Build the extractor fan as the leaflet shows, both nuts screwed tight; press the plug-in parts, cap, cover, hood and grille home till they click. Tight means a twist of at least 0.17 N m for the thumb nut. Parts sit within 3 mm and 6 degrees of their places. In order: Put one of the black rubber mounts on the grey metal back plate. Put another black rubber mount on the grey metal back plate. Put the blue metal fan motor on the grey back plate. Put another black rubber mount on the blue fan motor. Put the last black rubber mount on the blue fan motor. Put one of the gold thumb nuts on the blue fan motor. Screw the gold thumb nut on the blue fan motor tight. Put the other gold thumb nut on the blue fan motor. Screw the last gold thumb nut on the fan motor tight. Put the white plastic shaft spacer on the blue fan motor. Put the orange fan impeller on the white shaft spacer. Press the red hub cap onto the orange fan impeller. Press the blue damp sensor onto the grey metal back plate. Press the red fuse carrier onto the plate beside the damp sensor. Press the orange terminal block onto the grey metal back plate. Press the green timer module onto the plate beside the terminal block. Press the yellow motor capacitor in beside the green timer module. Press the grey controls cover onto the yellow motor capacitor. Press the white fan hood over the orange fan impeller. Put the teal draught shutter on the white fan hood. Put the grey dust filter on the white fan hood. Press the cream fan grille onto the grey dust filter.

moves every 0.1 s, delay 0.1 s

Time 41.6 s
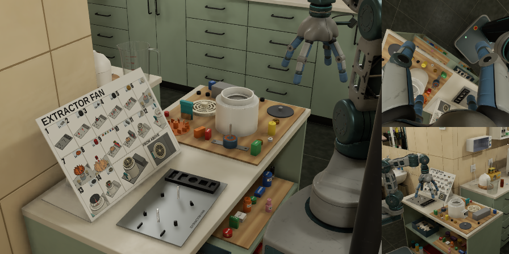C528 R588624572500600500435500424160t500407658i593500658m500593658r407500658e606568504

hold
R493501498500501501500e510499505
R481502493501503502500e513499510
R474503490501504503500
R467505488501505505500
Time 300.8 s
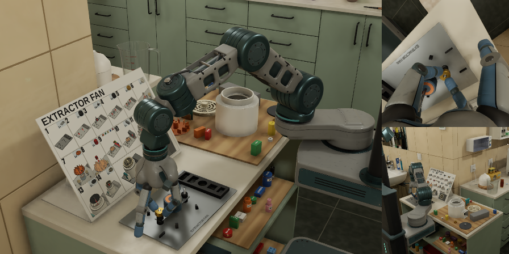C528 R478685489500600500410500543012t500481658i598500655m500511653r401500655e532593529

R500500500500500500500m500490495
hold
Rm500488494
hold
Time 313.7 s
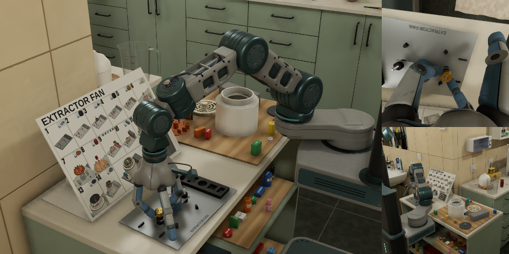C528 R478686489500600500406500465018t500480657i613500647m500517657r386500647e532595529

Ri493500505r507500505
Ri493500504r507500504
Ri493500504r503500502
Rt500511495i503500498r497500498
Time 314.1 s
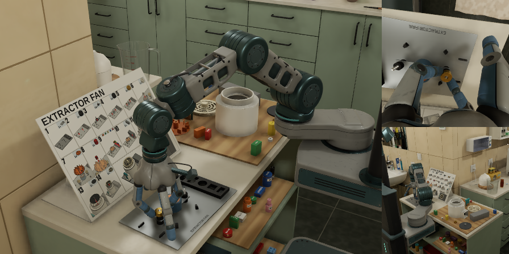C528 R478686489500600500406500465018t500480657i605500652m500517657r394500652e532595529

Ri507500495
hold
Ri507500495r497500498
Ri507500495
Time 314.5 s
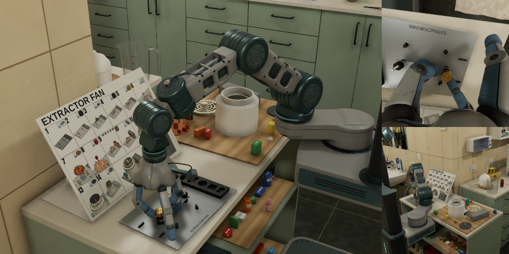C528 R478686489500600500406500465018t500480657i610500649m500517657r391500650e532595529

Ri507500495r497500498
Ri507500495
Ri507500495r497500498
hold
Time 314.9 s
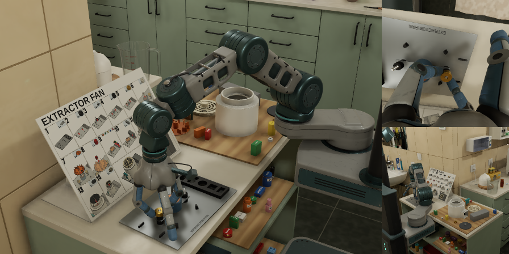C528 R478686489500600500406500465018t500480657i618500643m500517657r388500648e532595529

hold
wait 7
Rt500504499i501500499m500495498r491500492
Rt500508496i498500502m500488494r494500495
Rt500512494i494500505m500482491r500500499
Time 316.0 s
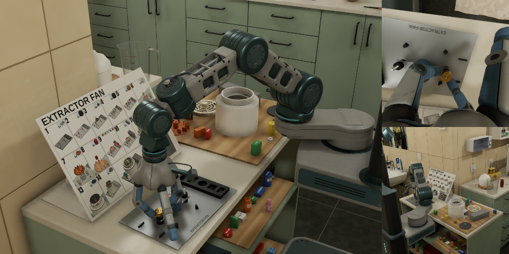C528 R478686489500600500406500465019t500479658i622500640m500518657r382500644e532595529

Ri493500506r507500505
Ri493500505
Ri493500505r507500505
Ri493500505r507500505
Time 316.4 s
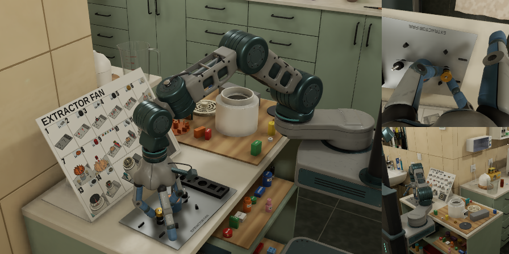C528 R478686489500600500406500465018t500480657i615500646m500517657r387500647e532595529

Ri493500505r507500505
Ri493500505r507500504
Ri495500503r507500504
Ri499500501r506500503
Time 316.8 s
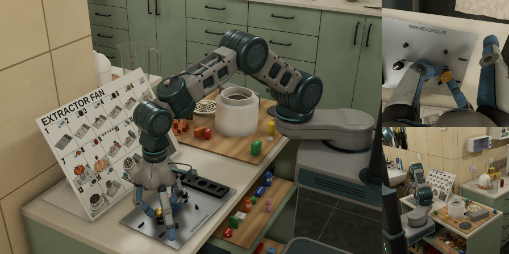C528 R478686489500600500406500465018t500480657i607500652m500517657r395500652e532595529

Ri501500499r506500503
Ri500500499
Ri502500499r503500502
Ri501500499r502500501
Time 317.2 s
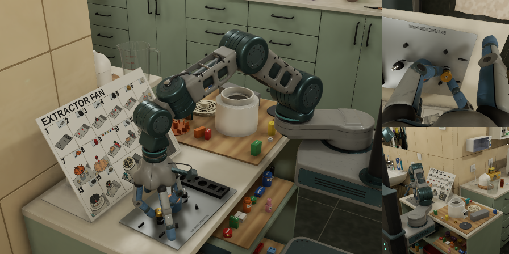C528 R478686489500600500406500465018t500480657i606500652m500517657r401500655e532595529

Ri497500501
Ri498500501
Ri496500502
Ri495500502
hold
Ri496500502
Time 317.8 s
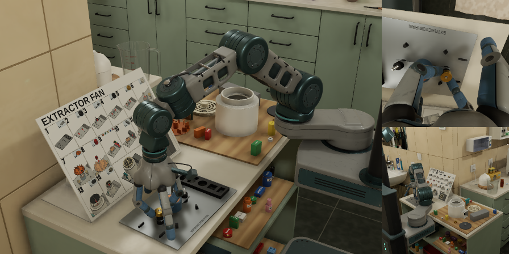C528 R478686489500600500406500465018t500480657i601500654m500517657r403500656e532595529

R500499499500502500500i497500502
R500499499500510500500
R500499499500520500500
R500499499500525500500
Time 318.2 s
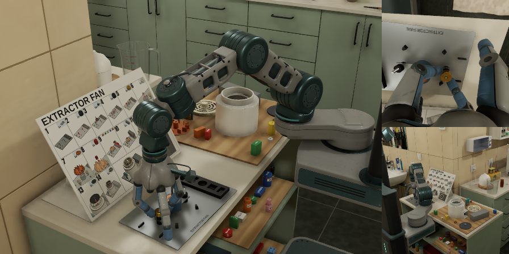C528 R478686489501600500403501474018t500480657i598500656m500517657r403500656e532595529

R500499499500526501500
R499499499500526501500
R499499499499526500500
R499499499499525500500e499501502
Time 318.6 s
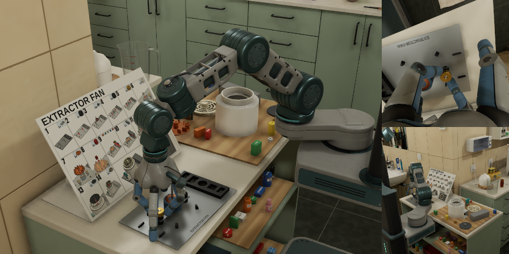C528 R478686489500600501401500512019t500479657i598500656m500517657r403500656e532594528

R499499499500525501500
R498499499500526501500
R498499499500526500500
R498499499500526500500
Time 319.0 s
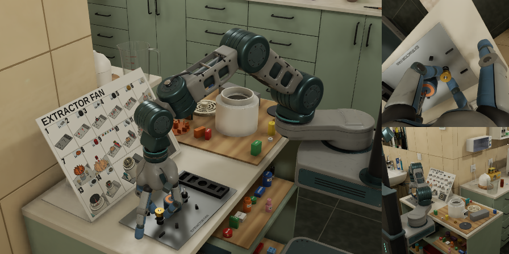C528 R478686489501600501412500548019t500479657i598500656m500517657r403500656e532594528

R498499499500526501500
R502501499500494500500t500518492m500491494
Rt500515493m500487492
Rm500485492
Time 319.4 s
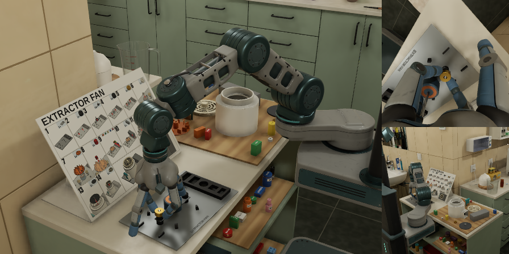C528 R478685489501600500416500554019t500478658i598500656m500516656r405500657e532593528

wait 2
Rt500508497m500491496
Rt500501499m500499499
Rt500498500m500502500
Rt500497500m500504500
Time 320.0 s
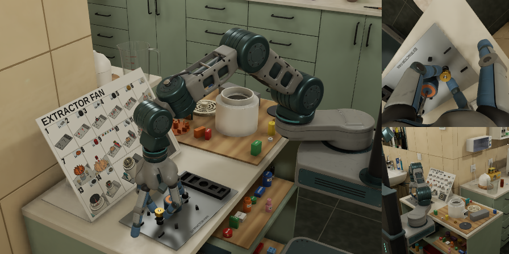C528 R478685489501600500415500553021t500477658i598500656m500516656r403500656e532594528

Rt500496500m500505500
hold
hold
Rt500501500i513500493m500504501r487500493
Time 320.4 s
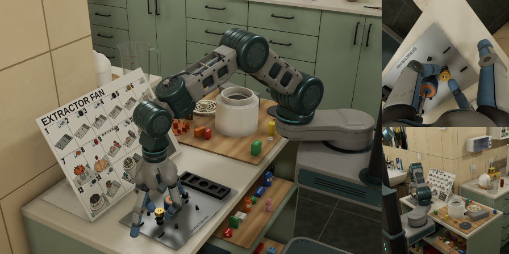C528 R478686489501600500415500553029t500473658i598500656m500521656r403500656e532594528

Ri519500489m500504501r483500490
Ri518500488r483500489
Ri512500491r491500494
Ri506500495r488500491
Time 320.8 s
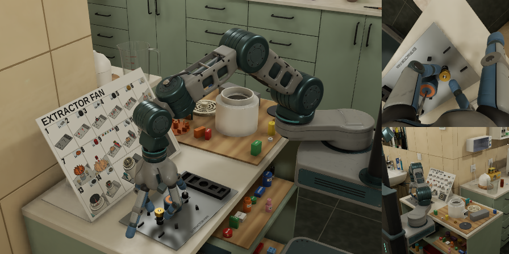C528 R478686489501600500415500553032t500474658i615500646m500525657r387500647e532594528

Ri505500496r492500494
Ri504500496m500501500r494500495
Ri504500496r497500497
hold
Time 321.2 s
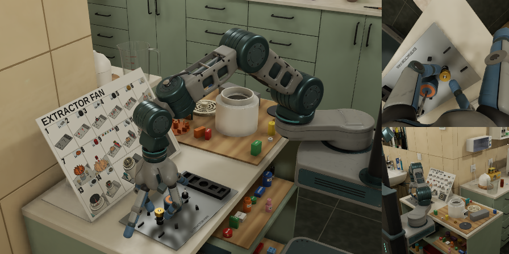C528 R478686489501600500415500553033t500474658i622500640m500525657r378500640e532594528

hold
R500499500500495500500i501500499r499500499
R501499500500482500500
R501500499500470500500
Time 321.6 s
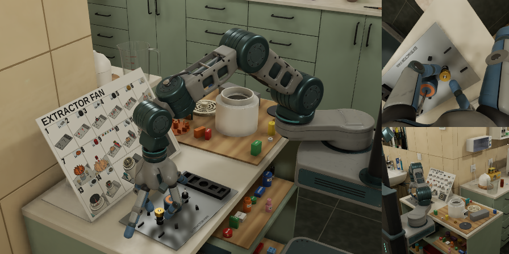C528 R478685489501600500412500548033t500474658i623500639m500526657r377500638e532594528

R501500499500466500500
R501500499500466500500
R501500499500466500500
R501500499500471499500
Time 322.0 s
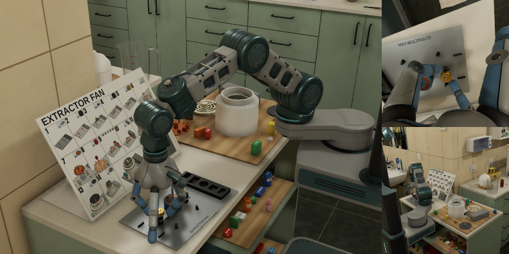C528 R478686489500600501400500500033t500474658i624500639m500526657r376500638e532594528

R501500499500484499500
R500500500
hold
hold
Rt500508502i504500496m500494501r499500498
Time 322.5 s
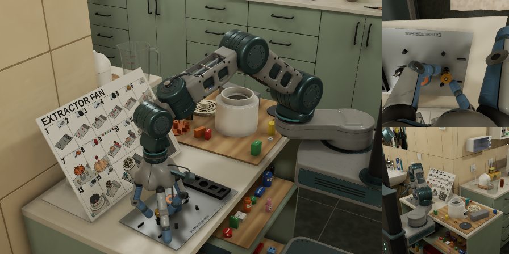C528 R478686488501600501402501479033t500474658i624500639m500526657r376500638e532595528

Rt500513498m500487494
Rt500515496i504500496m500487494
Rt500519492i503500497m500487494
Rt500520490m500487494
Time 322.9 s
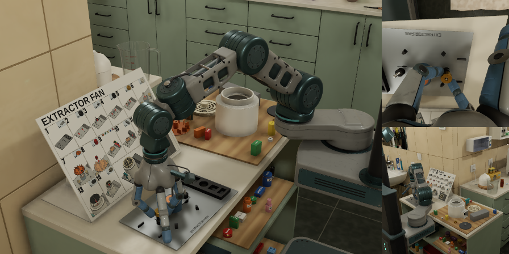C528 R479686488501600501402501479020t500482658i627500635m500521656r378500639e532595528

Rt500520488r496500497
Rt500519489m500485492
R498499499499500501500
Rm500484492
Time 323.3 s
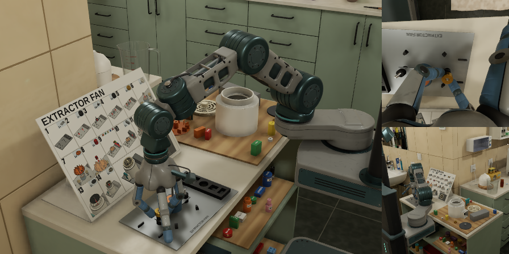C528 R479686489501600501402502479018t500485657i629500633m500522657r375500637e532595528

Rt500517490
hold
hold
R499498499
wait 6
R500499500
R501499501
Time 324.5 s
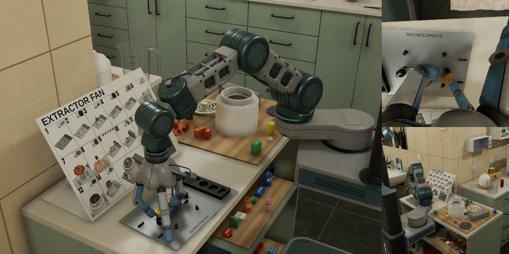C528 R479686489501600500402501479018t500485657i629500633m500523657r375500636e532594529

hold
hold
hold
R500499500500510500500
R500499499500521500500
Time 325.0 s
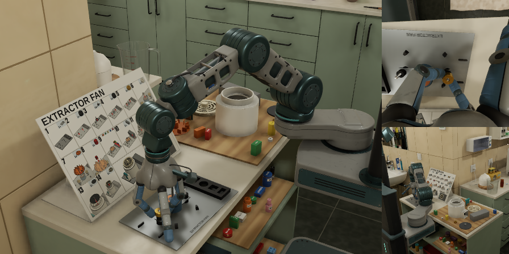C528 R479686489500600500402501479018t500486656i629500633m500523657r375500636e533594529

R500499499500525500500
R500499499500525500500
R500498499500526500500
R500498499500526500500
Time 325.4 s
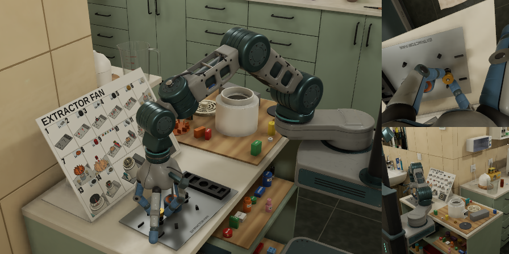C528 R480686488500600500401500512018t500486656i629500633m500523657r375500636e533593528

R500499499500525500500
R499499499500525500500
R499499500500525500500
R499499500500525500500
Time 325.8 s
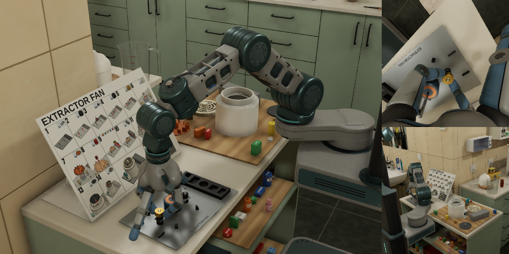C528 R480686488501600500413500549018t500486656i629500633m500523657r375500636e533593527

R499498500500525500500
R499498500500525500500
R499499500500525500500
R499499500500525500500
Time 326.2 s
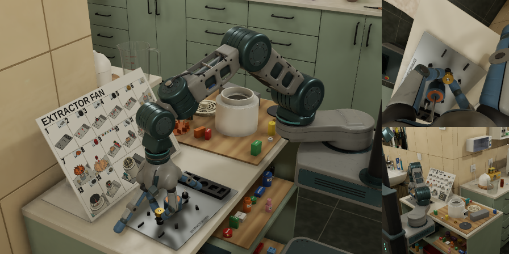C528 R480686487501600500437500578018t500486656i629500633m500523657r375500636e533592526

R498498500500525500500e499501500
R498498500501525500500
R499499501500525501500
R499499501500524501500
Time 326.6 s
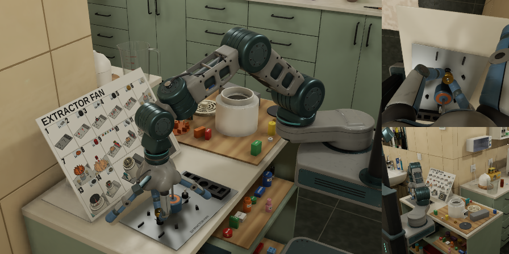C528 R479686487501600501470500595018t500486656i629500633m500523657r375500636e533593525

R499498501500515500500
hold
hold
Rt500512493m500487494
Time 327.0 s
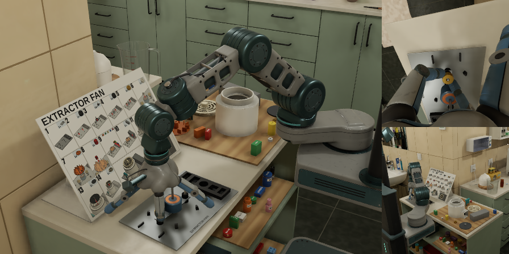C528 R479686487501600500493500600018t500486656i629500633m500523657r375500636e533592525

R499499502500497500500t500504498m500496498
R499499502500481500500t500499500m500501500
R499499502500463500500t500497500m500503500
R500499502500454500500t500496500m500504500
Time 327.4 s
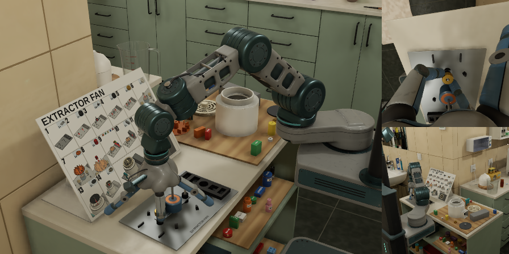C528 R479686487501600501482500598021t500485657i629500633m500525657r375500636e533592525

R501500502500453500500t500498499
R500500501499454500500m500499500
R500500500499454499500m500497500
R500500501500454499500t500496500i499500501
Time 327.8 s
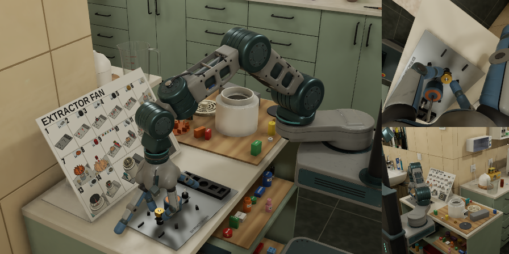C528 R479686487500600500423500564028t500481656i629500633m500528657r375500636e533593526

R501500500500454500500t500495500
R500500500500454500500t500495500i499500501
R500500500500457500500t500497501i498500502m500501500r501500501
R500500500500473500500t500498501i497500503
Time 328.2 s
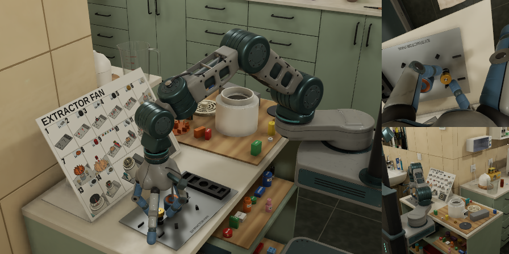C528 R479686488501600501400501500029t500476656i628500634m500525657r375500636e532594527

Rr501500501
Ri498500502
hold
Rt500509501i501500498m500494501r499500499
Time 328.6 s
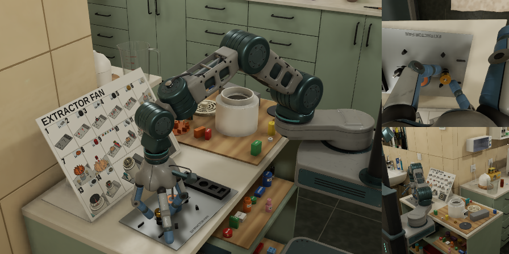C528 R479686487500600501403501477032t500475657i625500637m500526657r376500637e532594528

Rt500510500m500492499
Rt500512499i500500499m500491499
Rt500514496m500489497
Rt500515495m500489496
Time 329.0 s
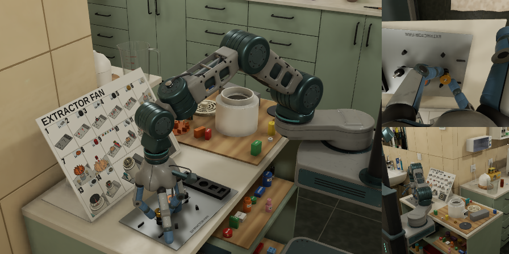C528 R479686488501600501403501477020t500483659i623500638m500522658r375500636e532594528

Rt500516493
Rm500488495
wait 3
R498500500500511500500
R498500500500521500500
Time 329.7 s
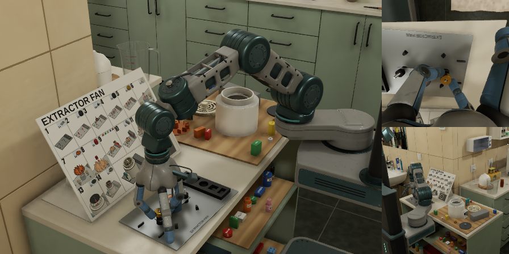C528 R479685488501600501402501479019t500485659i622500639m500523659r375500636e533594528

R498500500500526500500e499502501
R498500500500527501500
R498500500500527501500
R498500500500526500500
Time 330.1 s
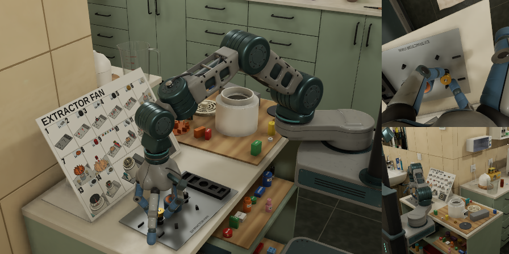C528 R479685487501600501401500516019t500485659i622500639m500523659r375500636e532595527

R498500500500526500500
R498500500500527500500
R499500500500527500500
R499500501500526500500
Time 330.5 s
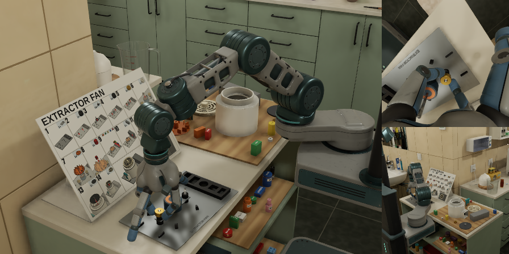C528 R479685487501600501415501552019t500485659i622500639m500523659r375500636e532594526

R498500501500526501500
R498500501500526501500
R499500501500526500500
R499500501500526500500
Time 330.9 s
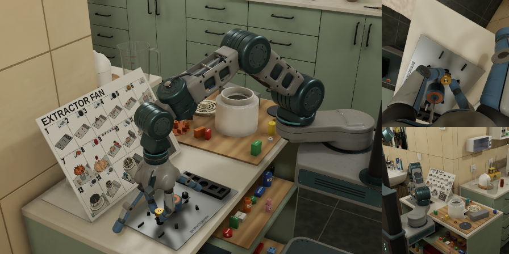C528 R478685486500600500441500580019t500486659i622500639m500523659r375500636e533593526

R499500501500526500500
R499500501500526500500
R499500501500526500500
R499500501501524500500
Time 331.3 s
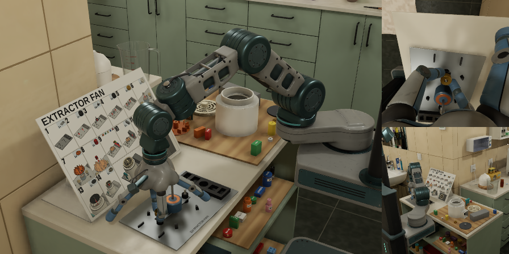C528 R478685486501600500476500597019t500486659i622500639m500524659r375500636e532593525

R500500501501515500500
R500500501500505500500
hold
hold
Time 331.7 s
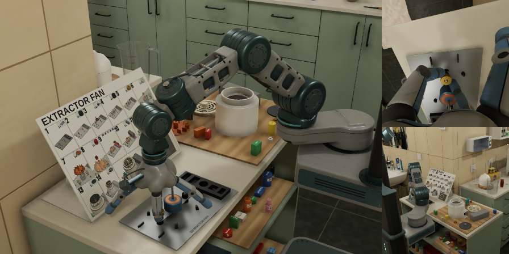C528 R478685487501600501494499600019t500486659i622500639m500524659r375500636e532593524

Rt500510495i502500498m500490496
R501500501500497500500t500503499i501500499m500497499
R501500501500484500500t500499500i501500500m500501500
R501500501500469500500t500497500i501500500m500503500
R500501501500462499500t500495499i499500500m500505499
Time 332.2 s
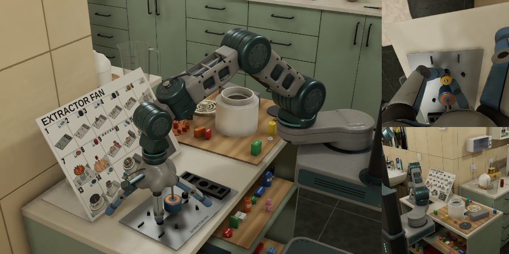C528 R478685487500600501485499599021t500484659i622500639m500524659r375500636e533593524

R500500501499461499500t500487498i500500499m500507499r501500501
R501500501499461500500t500488498i501500499m500501499
R501499500500461500500t500494499i500500501m500498499
R501500500500461500500t500501500i499500501
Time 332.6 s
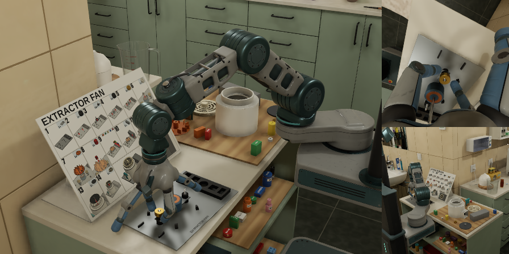C528 R478686487501600500433500574038t500473657i622500639m500530658r375500637e532593526

R501500500500461500500i501500500
R501500501499462500500r500500501e499504506
R501500500499462500500m500499500
R501501502500462500500
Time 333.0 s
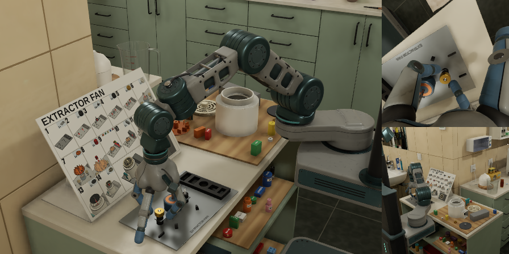C528 R479686487500600500403500525034t500474657i623500639m500527658r375500637e532594527

R501500501500464500500
R500499500500477500500
hold
R500500500
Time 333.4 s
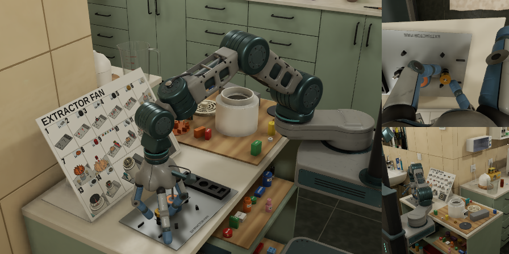C528 R479686488500600500403500477034t500474657i624500638m500526658r376500638e532595528

hold
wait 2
Rt500509501i504500496m500494501r496500496
hold
Rt500511500i504500496m500493500r496500496
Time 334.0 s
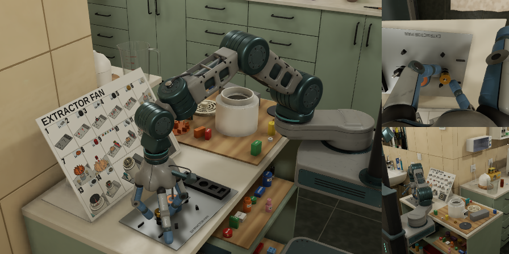C528 R479686487500600500403500477031t500476658i624500638m500525658r375500637e532595528

Rt500507499i503500497m500491498
Rt500511497m500489496
Rt500514495
Rt500517492
Rt500518490
R499500500500500500500
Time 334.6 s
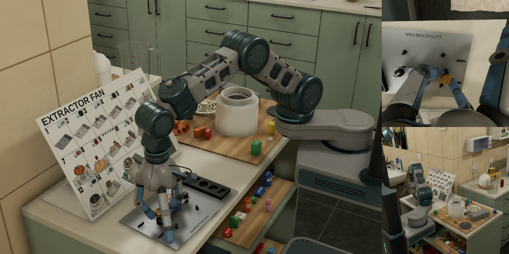C528 R479686488501600501403501477019t500484659i629500633m500522660r371500634e532595528

R498500500t500516490
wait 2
R498500499500511500500
R498500499500522500500
R498500499500526500500
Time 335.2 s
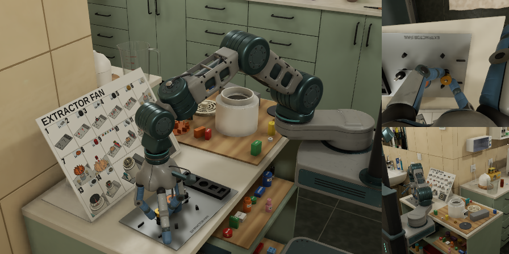C528 R479686488501600501401501487019t500485658i629500633m500523660r371500634e532595528

R498500499500526501500
R498500499500527501500
R498499499500527500500
R498500499500526500500
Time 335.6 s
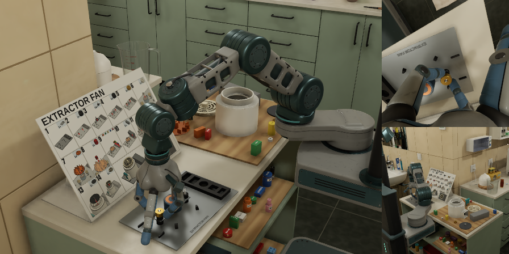C528 R479686487500600501403500526019t500486658i629500633m500523660r371500634e533594527

R498500499500526500500
R498499499500526500500
R498499499500526500500
R498499499500527500500
